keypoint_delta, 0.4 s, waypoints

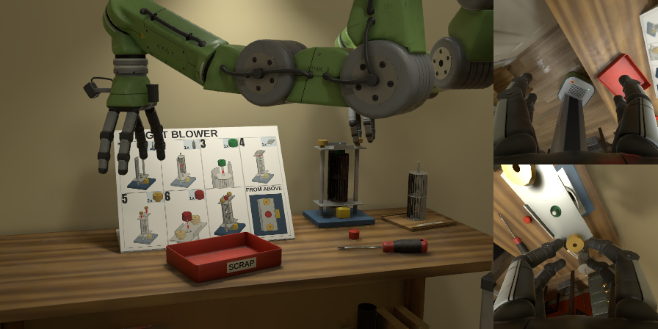R 316 216 1626, 15 99 -4, 30 -1 95, 35, tips 19 -25 146, 18 26 147, -18 25 146, -18 -25 146. L -201 185 1074, 0 100 0, 30 0 96, 126, tips 18 74 147, 18 -74 147, -18 -74 147, -18 74 147. Base. Camera 1298, 0 18 98, 100 0 0

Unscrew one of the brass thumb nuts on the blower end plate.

R500500500508500527492500474t500512500i500487500m500488500r500512500 L500500500
